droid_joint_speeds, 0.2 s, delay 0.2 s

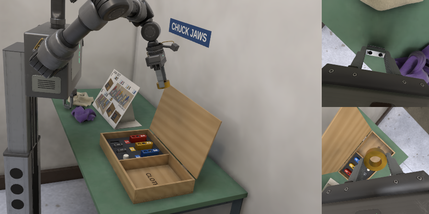R joints 140 28 -119 115 -71 18 5, 520 -235 502, 33 -8 -94, -24 -97 0, 53. L joints 97 134 -144 108 -43 -18 -59, -14 590 40, 0 0 -100, 89 -46 0, 45. Torso joints 924. Base. Camera 389 -1510 880, 10 93 -35, 99 -6 12

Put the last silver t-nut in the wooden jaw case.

[-0.07, -0.01, -0.02, 0.03, 0.03, -0.05, 0.04, 0.61, -0.31, -0.06, 0.34, 0.29, -0.15, 0.06, 0.21, 0.68, 0.000, 0.000, 0.000, 0.00]
